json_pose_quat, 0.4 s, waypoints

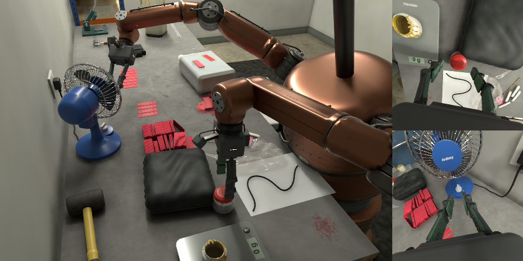R 847 -407 151, 40 73 -56, 88 -47 1, 26. L 590 152 114, 0 1 -100, -13 -99 -1, 82. Camera 837 687 727, -23 -76 -60, -96 29 0
{"right": {"position": [0.847, -0.407, 0.151], "rotation": [0.238, -0.758, -0.454, -0.404], "gripper": 0.026}, "left": {"position": [0.590, 0.152, 0.114], "rotation": [0.003, -0.998, 0.066, 0.001], "gripper": 0.082}}

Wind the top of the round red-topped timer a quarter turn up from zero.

{"right": {"position": [0.846, -0.407, 0.151]}, "left": {"position": [0.591, 0.148, 0.114], "rotation": [0.001, -0.998, 0.066, 0.000]}}
